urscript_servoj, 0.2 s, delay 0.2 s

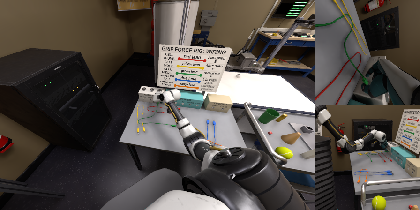R joints 24 22 85 38 -61 -70, 604 -366 50, 47 -34 -82, 59 81 1, 11, tips 16 29 124, 15 66 126, 7 44 70, -10 41 62, -22 39 56. Torso joints 396. Base. Camera 69 -45 650, 61 -35 -71, -50 -87 0
servoj([0.4144, 0.3903, 1.4777, 0.6583, -1.0619, -1.2191])
rq_move(225)
set_thumb([0.016, 0.029, 0.124])
set_index([0.015, 0.066, 0.126])
set_middle([0.007, 0.044, 0.070])
set_ring([-0.010, 0.041, 0.062])
set_little([-0.022, 0.039, 0.056])
set_torso([0.396])
set_base([0.000, 0.000, 0.0000])

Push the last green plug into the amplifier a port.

servoj([0.3101, 0.3897, 1.7227, 0.5200, -1.1528, -0.9839])
rq_move(222)
set_thumb([0.015, 0.028, 0.124])
set_index([0.015, 0.066, 0.125])
set_middle([0.006, 0.044, 0.072])
set_ring([-0.010, 0.041, 0.064])
set_little([-0.021, 0.038, 0.059])
set_base([0.000, 0.000, -0.0001])
